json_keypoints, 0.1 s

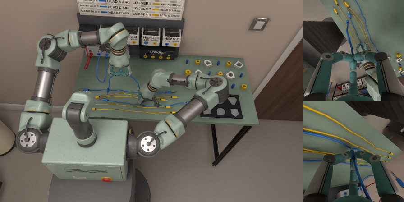R 405 -175 917, 4 38 -93, -2 93 38, 8, tips 0 -13 146, 10 6 146, -10 6 146. L 393 -81 1159, 0 0 -100, 100 -1 0, 1, tips 0 9 134, 5 -5 133, -7 -5 133. Base. Camera -302 -198 2035, 53 -3 -85, 2 -100 5
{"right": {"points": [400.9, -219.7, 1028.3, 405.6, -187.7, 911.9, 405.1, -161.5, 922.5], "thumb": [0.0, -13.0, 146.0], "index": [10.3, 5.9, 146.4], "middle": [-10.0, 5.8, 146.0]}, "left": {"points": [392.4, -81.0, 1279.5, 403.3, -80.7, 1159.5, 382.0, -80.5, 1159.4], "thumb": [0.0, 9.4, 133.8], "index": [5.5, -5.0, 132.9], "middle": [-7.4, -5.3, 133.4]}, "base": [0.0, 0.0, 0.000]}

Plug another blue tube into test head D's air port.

{"right": {"points": [400.6, -222.2, 1033.7, 408.6, -187.5, 918.7, 407.9, -168.9, 926.0], "thumb": [0.0, 1.5, 138.7], "index": [-8.6, -4.7, 134.2], "middle": [7.7, -4.5, 134.2]}, "left": {"points": [394.4, -77.4, 1278.3, 404.5, -79.9, 1158.3, 384.5, -80.2, 1158.3], "thumb": [0.0, 4.3, 130.5], "index": [2.1, -1.7, 129.9], "middle": [-1.9, -1.2, 129.4]}, "base": [0.1, 0.0, 0.000]}
